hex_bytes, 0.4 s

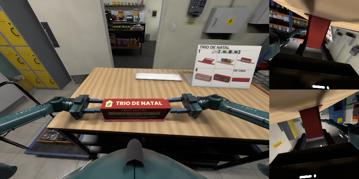R 185 367 291, -99 12 0, 0 0 -100, 56. L -176 367 290, 100 6 1, -1 0 100, 48. Base. Head 0 41. Camera 447, 0 66 75, 100 0 0

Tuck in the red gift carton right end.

8008008008008008006E68008008008008008008F6800800800800800
